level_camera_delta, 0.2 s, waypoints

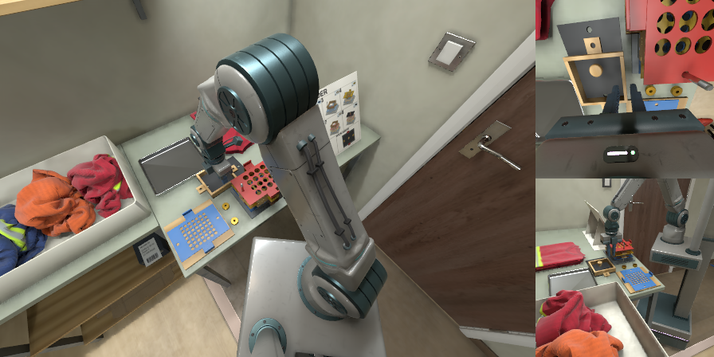R -166 616 398, 0 100 0, 64 0 -77, 19. Base. Head 6 57. Camera 703, 0 84 54, 100 0 0

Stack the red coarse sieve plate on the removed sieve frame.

R517460510500503500502 B500500500
